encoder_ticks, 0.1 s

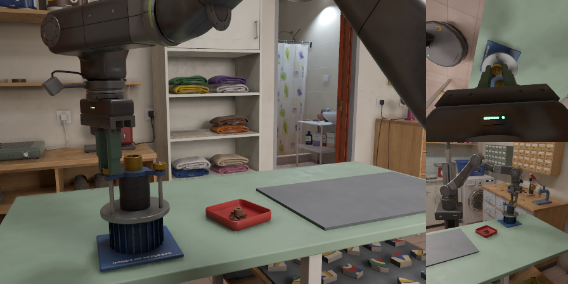R joints -59 53 38 0 88 104, 463 544 177, 0 0 -100, 70 71 0, 24. Torso joints 430. Camera -165 350 318, 99 1 -16, 1 -100 -1
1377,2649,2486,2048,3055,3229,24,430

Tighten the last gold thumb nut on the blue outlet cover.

1378,2648,2488,2049,3055,3251,0,430
